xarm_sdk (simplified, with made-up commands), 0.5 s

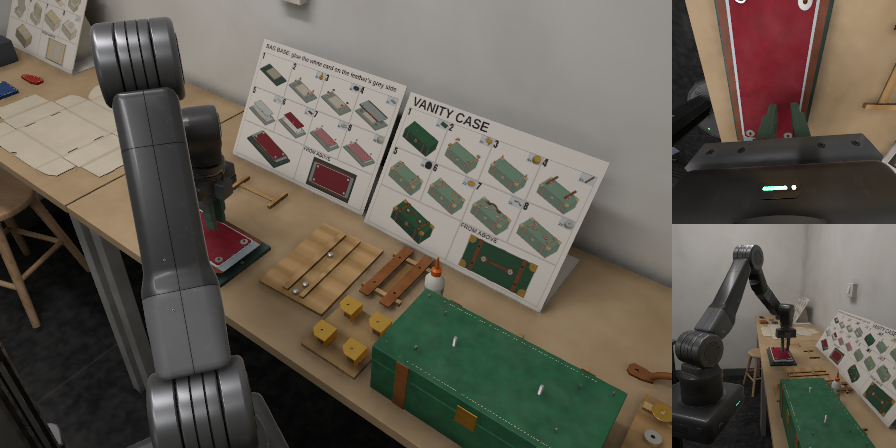R 243 527 60, -1 1 -100, 85 53 0, 19. Base. Camera 8 -428 834, 37 68 -64, 88 -48 0
arm.set_servo_cartesian([242.8, 526.6, 60.0, -179.9, -0.5, 122.3])
arm.set_gripper_position(147)
base.move(0.0, 0.0, 0.0)

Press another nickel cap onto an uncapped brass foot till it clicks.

arm.set_servo_cartesian([335.4, 442.7, 60.3, -180.2, 0.0, 118.9])
